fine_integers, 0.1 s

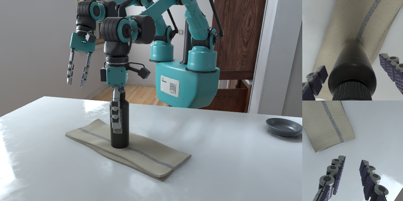R 723 234 1172, 32 20 -93, 93 -27 26, 30. L 670 459 1096, 0 0 -100, 56 83 0, 97. Camera 956 1047 1374, -54 -78 -32, -83 56 2
72315,23394,117152,23992,18784,5903,3026,66958,45914,109602,-9223,-30029,69,9656

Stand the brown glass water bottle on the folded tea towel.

72294,23382,117170,23992,18784,5906,3026,66959,45901,112979,-9229,-30039,36,9601
